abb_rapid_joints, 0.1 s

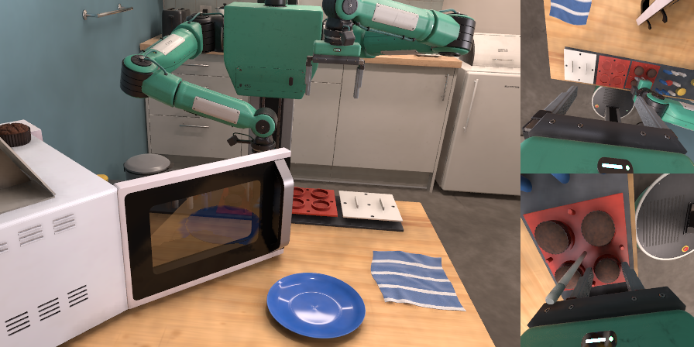R joints 80 17 -105 103 -104 75 -1, 479 10 36, 0 0 -100, -100 -1 0, 54. L joints 103 42 -84 105 -77 101 -115, 548 184 359, 0 0 -100, 0 -100 0, 110. Torso joints 602. Base. Camera 1708 94 634, -91 -7 -41, -9 100 4
T_ROB_R: MoveAbsJ [79.8,16.5,-105.2,102.6,-104.1,74.9,-1.2], vmax, fine, tool0;
T_ROB_R: g_MoveTo 54.4;
T_ROB_L: MoveAbsJ [103.0,41.9,-84.4,105.1,-76.9,101.1,-115.0], vmax, fine, tool0;
T_ROB_L: g_MoveTo 110.0;
Set_torso [602.2];
Set_base [0.0,0.0,0.0];

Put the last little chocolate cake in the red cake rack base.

T_ROB_R: MoveAbsJ [79.9,16.5,-105.1,102.7,-104.0,75.0,-1.2], vmax, fine, tool0;
Set_base [0.1,0.2,0.0];
